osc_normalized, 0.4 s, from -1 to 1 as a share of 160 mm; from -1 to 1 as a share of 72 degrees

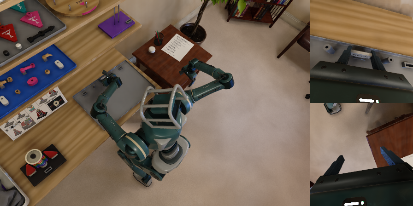R 169 -518 74, 0 0 -100, 99 -17 0, 110. L 633 -64 40, 76 -3 -65, -4 -100 0, 55. Base. Camera -148 539 1553, 21 -43 -88, -74 -66 15

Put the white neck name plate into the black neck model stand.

[0.000, 0.000, 0.000, 0.000, 0.000, 0.000, -1.00, -0.282, 0.182, 0.286, 0.000, 0.000, 0.000, 0.18, 0.000, 0.000, 0.000]
